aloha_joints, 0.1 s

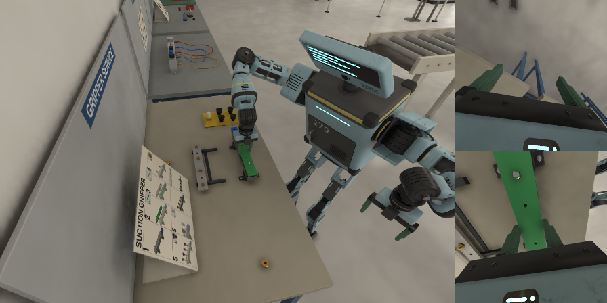R joints -39 139 51 115 -77 64 -4, 443 -217 82, 0 0 -100, -92 39 0, 45. L joints 126 83 -86 126 102 -103 44, 354 391 191, 0 0 -100, 0 100 0, 110. Torso joints 448. Base. Camera 980 397 877, -41 -58 -70, -82 57 1
[2.192, 1.442, -1.508, 2.192, 1.778, -1.798, 0.776, 1.00, -0.687, 2.418, 0.886, 2.011, -1.347, 1.122, -0.068, 0.41, 0.448, 0.000, 0.000, 0.000]

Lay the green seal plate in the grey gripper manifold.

[2.192, 1.442, -1.508, 2.192, 1.778, -1.798, 0.776, 1.00, -0.696, 2.421, 0.880, 2.010, -1.357, 1.112, -0.064, 0.32, 0.448, 0.000, 0.000, 0.000]
